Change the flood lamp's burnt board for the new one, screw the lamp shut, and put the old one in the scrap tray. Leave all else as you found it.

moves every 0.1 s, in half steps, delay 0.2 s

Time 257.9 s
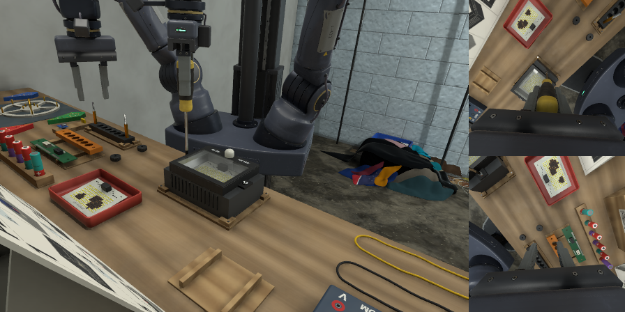C526 R423551423500600500412500453039e416479500 L478539404499600499521501598029e550478435

L504510499502620498500
L504510499502620498500
L504510499502618498500
L502510500502620498500e507520468
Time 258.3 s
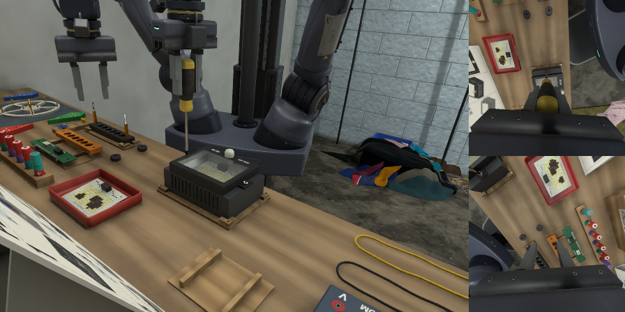C526 R423551423500600500412500453039e416479500 L478539403500600499589501547029e551480431

L502510500500620498500e507522466
L502510500502620500500e506522470
L502510500502614500500e505520474
L502510500500600498500e503518477
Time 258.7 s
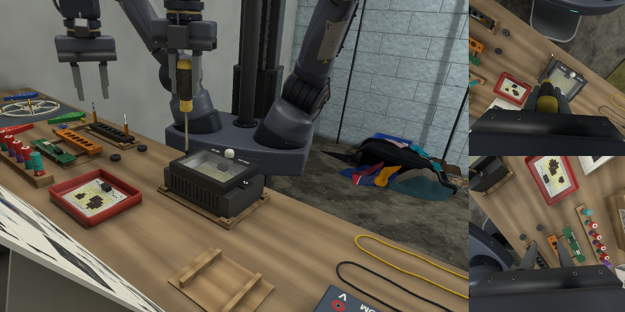C526 R423551423500600500412500453039e416479500 L478539403500600500593500462029e553484425

L500510500500582498500
L502510500500558500500
L502510500500538500500
L502510500500520500500
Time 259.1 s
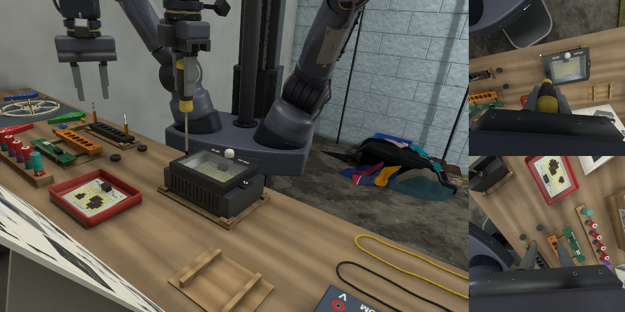C526 R423551423500600500412500453039e416479500 L478540403500600500550500413029e553487421

L502510500500508500500
hold
hold
L502500502
